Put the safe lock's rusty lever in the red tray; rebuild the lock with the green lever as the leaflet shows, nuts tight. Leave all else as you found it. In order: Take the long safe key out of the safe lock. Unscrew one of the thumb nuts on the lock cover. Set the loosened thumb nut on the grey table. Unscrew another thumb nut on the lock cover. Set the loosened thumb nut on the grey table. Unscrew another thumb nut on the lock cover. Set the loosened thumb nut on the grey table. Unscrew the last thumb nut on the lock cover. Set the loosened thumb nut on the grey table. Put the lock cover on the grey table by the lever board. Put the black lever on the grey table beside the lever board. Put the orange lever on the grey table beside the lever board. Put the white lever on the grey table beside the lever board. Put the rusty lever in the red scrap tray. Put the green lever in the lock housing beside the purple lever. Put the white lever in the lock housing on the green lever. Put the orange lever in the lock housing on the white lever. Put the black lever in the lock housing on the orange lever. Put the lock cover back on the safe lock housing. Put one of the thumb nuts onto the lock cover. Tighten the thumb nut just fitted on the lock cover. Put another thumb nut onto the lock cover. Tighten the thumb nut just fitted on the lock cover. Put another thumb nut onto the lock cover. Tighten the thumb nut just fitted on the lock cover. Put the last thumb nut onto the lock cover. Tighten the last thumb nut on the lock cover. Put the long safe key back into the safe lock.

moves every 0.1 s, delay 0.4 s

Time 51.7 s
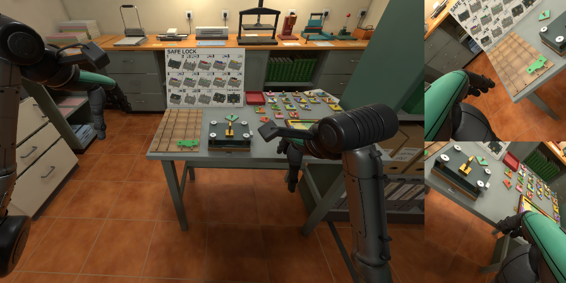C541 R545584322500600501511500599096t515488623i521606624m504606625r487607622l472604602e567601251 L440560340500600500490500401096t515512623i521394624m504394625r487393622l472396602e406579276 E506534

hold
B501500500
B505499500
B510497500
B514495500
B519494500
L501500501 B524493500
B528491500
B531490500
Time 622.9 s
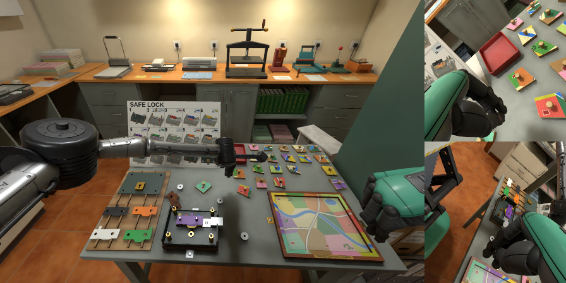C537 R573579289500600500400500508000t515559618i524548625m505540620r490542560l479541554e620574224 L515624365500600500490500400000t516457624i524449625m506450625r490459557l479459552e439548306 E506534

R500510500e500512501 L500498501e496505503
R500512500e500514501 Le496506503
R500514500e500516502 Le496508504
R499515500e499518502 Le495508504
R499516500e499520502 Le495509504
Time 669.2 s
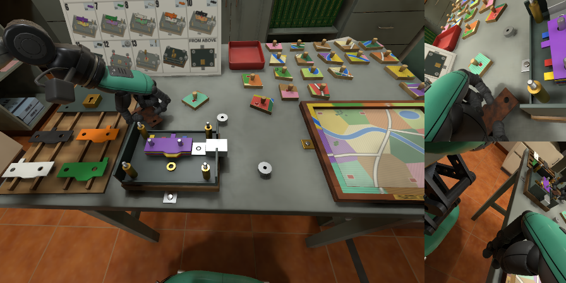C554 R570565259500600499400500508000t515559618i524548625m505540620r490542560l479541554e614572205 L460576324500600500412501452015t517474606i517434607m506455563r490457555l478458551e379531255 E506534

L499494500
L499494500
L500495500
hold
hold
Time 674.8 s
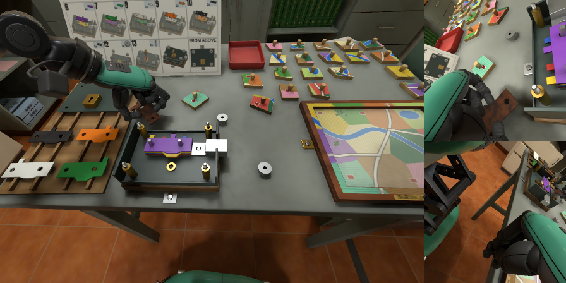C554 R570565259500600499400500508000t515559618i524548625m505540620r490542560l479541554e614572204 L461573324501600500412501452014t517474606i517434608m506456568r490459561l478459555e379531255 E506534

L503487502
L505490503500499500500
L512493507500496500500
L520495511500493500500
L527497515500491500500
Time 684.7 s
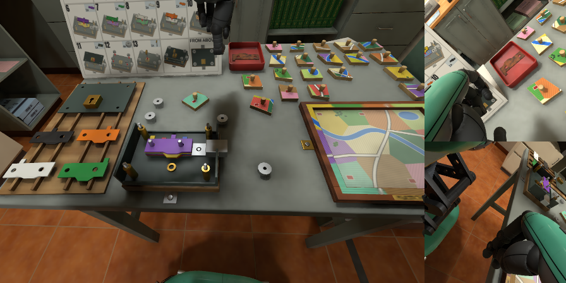C554 R570564259500600499400500508000t515559618i524548625m505540620r490542560l479541554e614572205 L500546344501600501484501401028t516482607i517423608m506456575r490460566l478461560e415512288 E506534

L492498491
L497500497
hold
hold
hold
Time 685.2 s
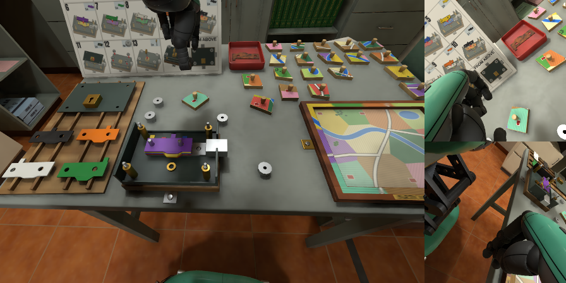C553 R570565259500600499400500508000t515559618i524548625m505540620r490542560l479541554e614573205 L488546332500600501491501400029t516483607i516423608m506456575r490460566l478461560e404513282 E506534

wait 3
L500500500
R500498500
R500496499501500500500 L500501500
R500493499e499496500 Le499495498
R500492500e499491498 Le499492496
R500490500e499487497 Le499490496
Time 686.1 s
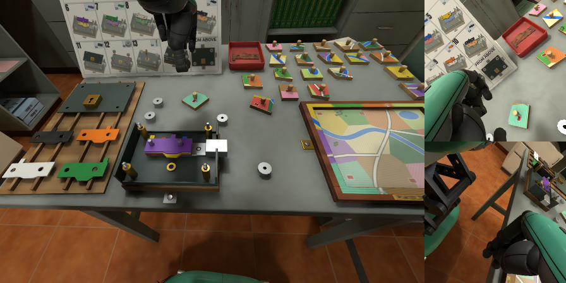C553 R570565259500600499400500508000t515559618i524548625m505540620r490542560l479541554e614572205 L487546332500600500491500400029t516483607i516423608m506456575r490460566l478461560e404513282 E506534

R500489499e499487497 Le499491496
R500487499e499485497 Le499489495
R500485500e499483496 L500502500e500488495
R499483500e499480496 Le500486495
R499482499e499479496 Le500485494
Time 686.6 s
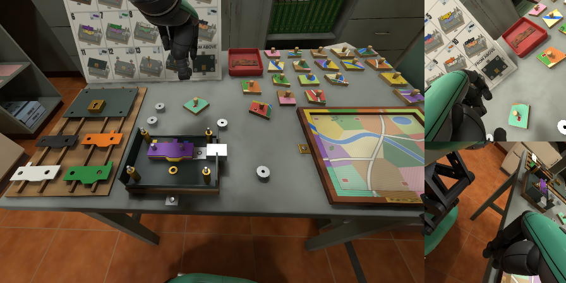C552 R570566261500600500400500508000t515559618i524548625m505540620r490542560l479541554e614573206 L488551334500600500491500400029t516483607i516423608m506456575r490460566l478461560e404514283 E506534

R500481499e499478495 Le500485494
R500480500e500476495 Le501484494
R500479500e500475495 Le501482494
R500479500e500475495 Le502483494
R500478500e500474496 Le502483494
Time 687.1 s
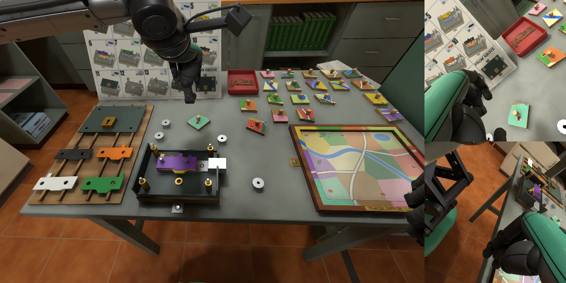C549 R571569267500600500400500508000t515559618i524548625m505540620r490542560l479541554e614574210 L488563340500600500491500400029t516483607i516423608m506456575r490460566l478461560e405519286 E506534

R500477500e500474496 Le502483495
R500477500e500474496 Le503483495
R500477500e500473496 Le503483495
R500477500e501473496 Le503483495
R500477500e501474497 Le503484496
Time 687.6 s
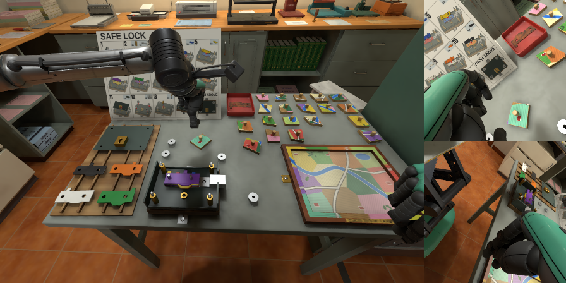C545 R571573273500600500400500508000t515559618i524548625m505540620r490542560l479541554e615575215 L489578347500600500491500400029t516483607i516423608m506456575r490460566l478461560e407524290 E506534

R500477500e501475498 L500500500e503485496
R500477500e501476498 L500499500e503486496
R500478500e500476498 Le504486496
R500480500e500476496 Le504485497
R500481500e500477496 Le505485497
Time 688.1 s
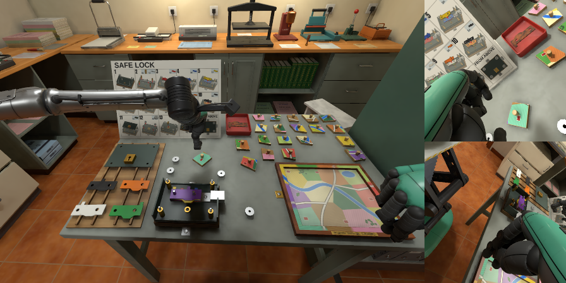C541 R572575280500600500400500508000t515559618i524548625m505540620r490542560l479541554e616576219 L490593353500600500490500400029t516483607i516423608m506456575r490460566l478461560e410530295 E506534

R500482500e499478496 Le504487497
R500483500e499479497 L500499500e504487497
R500484500e500481497 Le504488498
R500486500e500484498 Le503491498
R500487500e500486499 Le502492498
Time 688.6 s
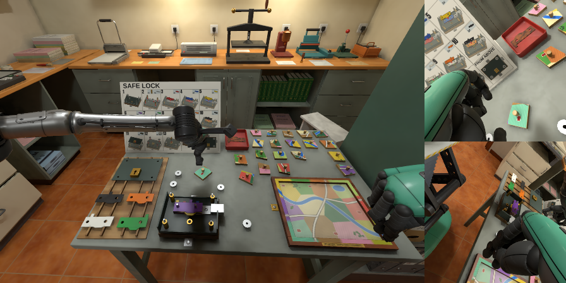C539 R573577285500600500400500508000t515559618i524548625m505540620r490542560l479541554e617576223 L491606358500600500490500400029t516483607i516423608m506456575r490460566l478461560e413536298 E506534

R500489500e500488499 Le502493499
R500492500e501491500 L500499500
R500493500e501492500 L500498500e501496499
R500495500e501494500 Le500497499
R500496500e500496500
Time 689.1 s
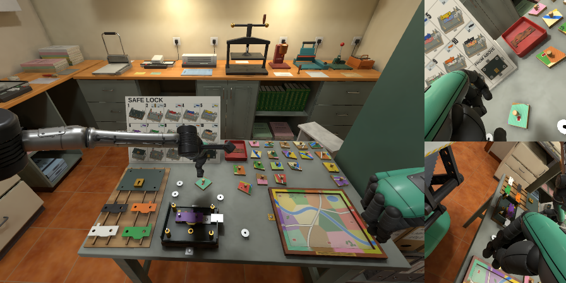C537 R573579288500600500400500508000t515559618i524548625m505540620r490542560l479541554e617577225 L491615361500600500490500400029t516483607i516423608m506456575r490460566l478461560e416540300 E506534

hold
hold
hold
hold
hold
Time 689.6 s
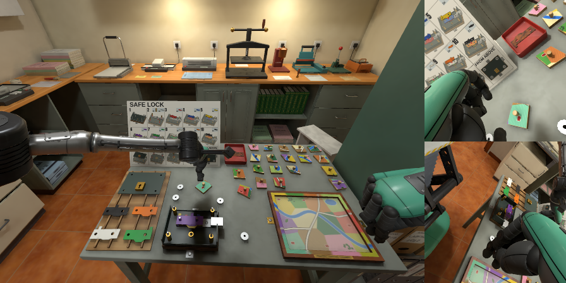C537 R573580289500600500400500508000t515559618i524548625m505540620r490542560l479541554e617577225 L491618362500600500490500400029t516483607i516423608m506456575r490460566l478461560e416542301 E506534

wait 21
L494501494i500499500
L487502489500499500500
L480504482
L474506478500498500500
L468508475500498500500
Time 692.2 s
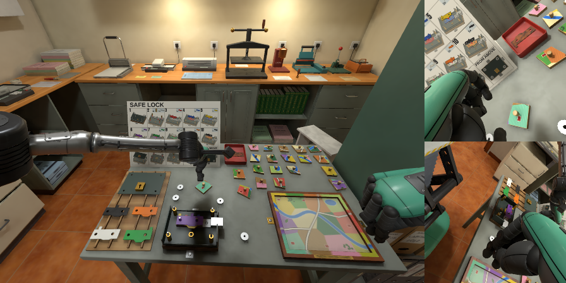C537 R573579289500600500400500508000t515559618i524548625m505540620r490542560l479541554e617577225 L490618361500600500490500400029t516483607i516423608m506456575r490460566l478461560e415542301 E506534

L464508473500497500500
L462508471500497500500e467499474
L462508470500498500500e468498471
L461508470500498500500
L460508469499497500500
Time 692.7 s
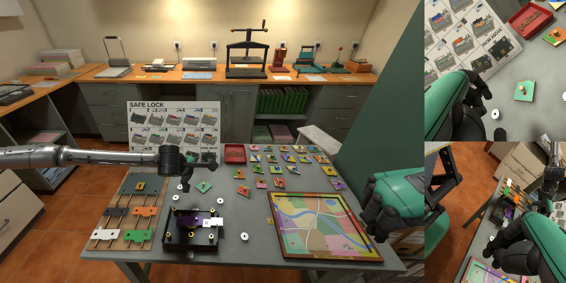C537 R573579289500600500400500508000t515559618i524548625m505540620r490542560l479541554e617577225 L476621350500600501494501400029t516483607i516422608m506456575r490460566l478461560e401543292 E506534

L462507469499497500500
L465508470500498500500t500501501i500499500
L471513474500498500500
L478517479t500501500
L484521483
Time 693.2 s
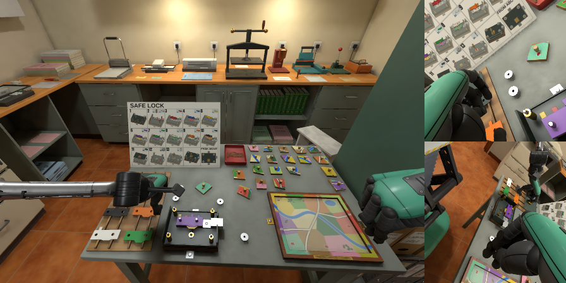C537 R573580289500600500400500508000t515559618i524548625m505540620r490542560l479541554e617578225 L455625334500600501499501400029t516483607i516422608m506456575r490460566l478461560e384544274 E506534

L487523486
L489522488
L491519489
L493514493
R500500500 L495510496
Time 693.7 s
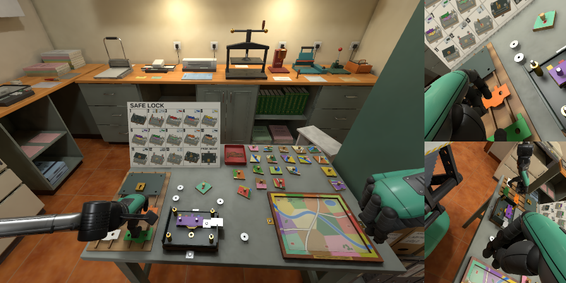C537 R573580289500600500400500508000t515559618i524548625m505540620r490542560l479541554e617578225 L444635323500600501501501400030t516484607i516422608m506456575r490460566l478461560e378545262 E506534

L498508498
L499508499
L500508499
L500507500
L500507500
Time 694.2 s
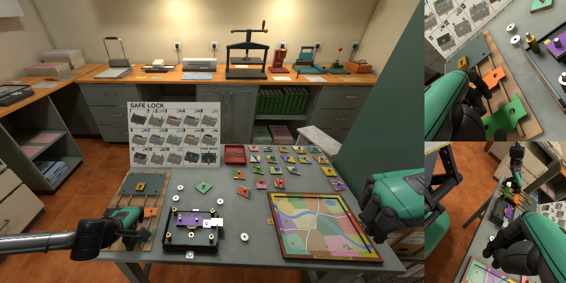C537 R573580289500600500400500508000t515559618i524548625m505540620r490542560l479541554e617578225 L441642319500600501501501400030t516484607i516422608m506456575r490460566l478461560e378547261 E506534

L500507499
L500507499
L500506500
L500504500
hold
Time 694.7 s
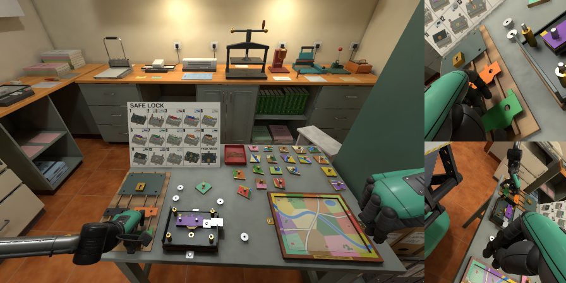C537 R573580289500600500400500508000t515559618i524548625m505540620r490542560l479541554e617578225 L441646319500600501501501400030t516484607i516422608m506456575r490460566l478461560e379549262 E506534

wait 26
Lt500498500i500502500
Lt500495500i500505500
L501500500
Lt501495500i501505500
Li501505500
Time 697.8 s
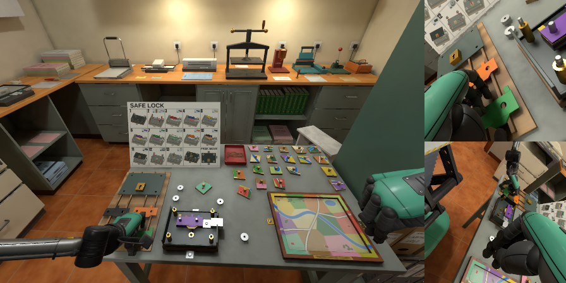C537 R573580289500600500400500508000t515559618i524548625m505540620r490542560l479541554e617578225 L441648319500600501501501400030t516484607i516422608m506456575r490460566l478461560e379549263 E506534

Li501505500
Lt500502499i500501499
Lt499498498i500504498m500500498r500500498l501499498
Lt500493498i501507497m500500497r500500497
Lt500491498i501508497m500500497r500500497l501500497
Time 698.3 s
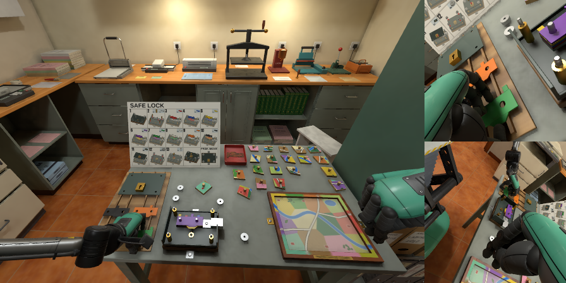C537 R573580289500600500400500508000t515559618i524548625m505540620r490542560l479541554e617578225 L441648319500600501501501400022t517479607i517429608m506456575r490460566l478461560e380549263 E506534

Li501508498m500500497r500500497l500500497
Lt501495499i501505499m500500497r500500497
Lt501497500i501504500m500500497r500500497l500500498
Lm500500497r500499498l500499498
hold
hold
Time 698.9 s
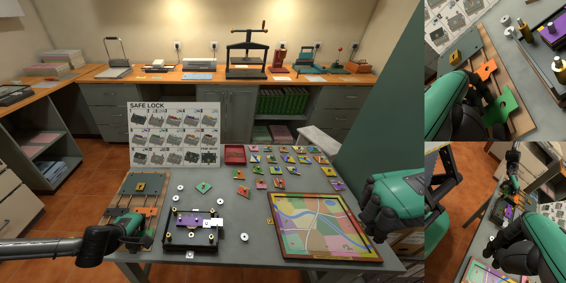C537 R573580289500600500400500508000t515559618i524548625m505540620r490542560l479541554e617578225 L441648319500600501501501400019t516478606i517430607m506456570r490460562l479461556e380549264 E506534

L500499500t500497499m500500501r500500501l500500501
L500497500
L500495500
L499494500
L499494500t500496499i500505498
L500495500t500496498i500506497m500500499r500499499l500500499
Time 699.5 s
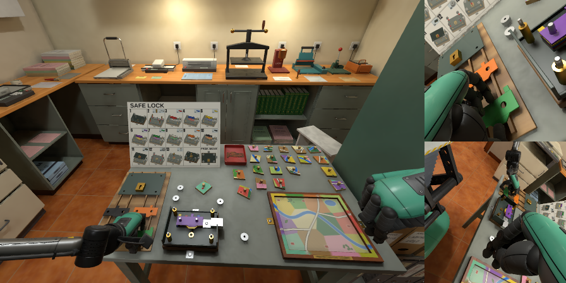C537 R573580289500600500400500508000t515559618i524548625m505540620r490542560l479541554e617578225 L441648319500600501501501400019t517478607i517430608m506456568r490459561l479460555e379549263 E506534

hold
L500498500t500494498i501507497m500500498r500499498
hold
Lt500493498i501508497m500499498r499500498l500499498
hold
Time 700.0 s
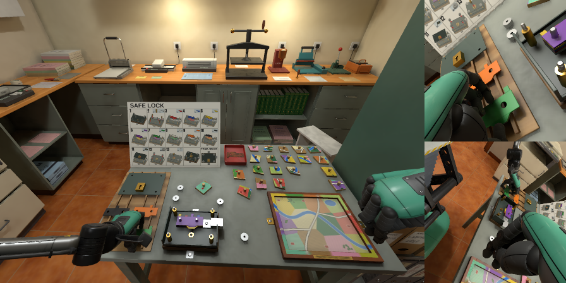C537 R573580289500600500400500508000t515559618i524548625m505540620r490542560l479541554e617578225 L441645319500600501501501400019t517478607i517430608m506456568r490459560l478460555e379548262 E506534

Lt501492497i502509496m500499498r500499498
hold
hold
hold
Lt500491497m500500499r500500499l500499499
hold
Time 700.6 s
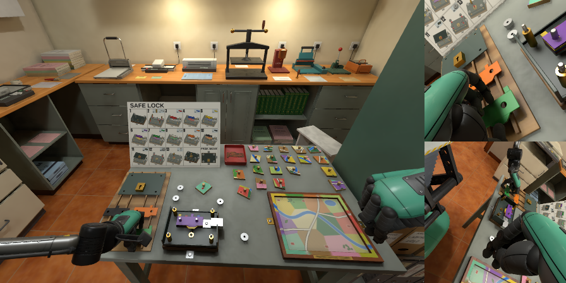C537 R573580289500600500400500508000t515559618i524548625m505540620r490542560l479541554e617578225 L441645319500600501501501400020t517478607i517431608m506455565r490458557l478459552e379548262 E506534

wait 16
L501492500
L502485500
L502481500
L501480500
L501479500
L502479501
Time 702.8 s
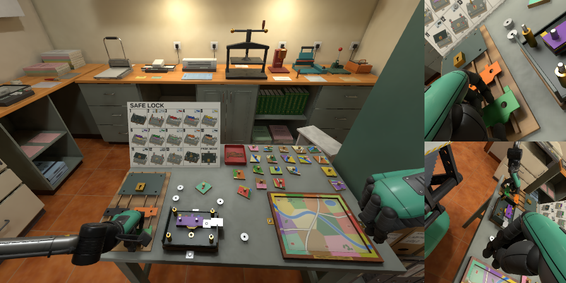C537 R573580289500600500400500508000t515559618i524548625m505540620r490542560l479541554e617578225 L441643319500600501501501400020t517478607i518431607m506455563r490457556l478458551e378547260 E506534

L507482502
L513487503500501500500
L522492505501502499500
L529496507501503499500
L533499507501503499500
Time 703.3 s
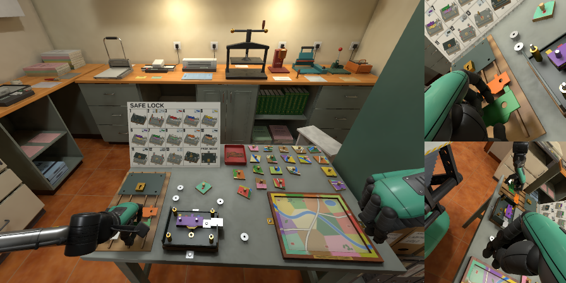C537 R573580289500600500400500508000t515559618i524548625m505540620r490542560l479541554e617578225 L442632319500600501501501400020t517478607i518431607m506455563r490457556l478458551e376545257 E506534

L534499508501503498500e516505531
L532499507e517504530
L531499506501501499500e518505529
L530500504
L529500504
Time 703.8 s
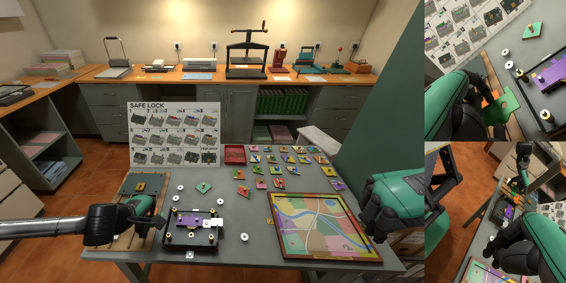C537 R573580289500600500400500508000t515559618i524548625m505540620r490542560l479541554e617578225 L456630322502600502497502400020t517478607i518431607m506455563r490457556l478458551e382547269 E506534

L529499505
L529500505
L524502503
L518503502
L510504501
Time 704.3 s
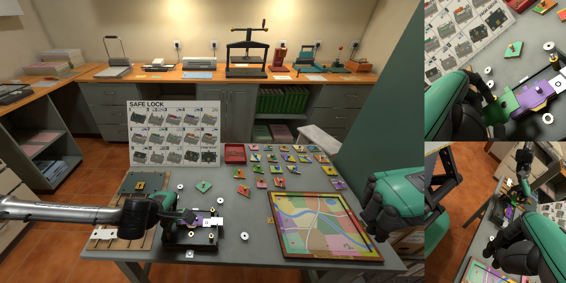C537 R573579289500600500400500508000t515559618i524548625m505540620r490542560l479541554e618577225 L472629325503600503495504400020t517478607i518431607m506455563r490457556l478458551e393550283 E506534

L505506501
L501508501e504501503
L500508500
L501508500
L501509499
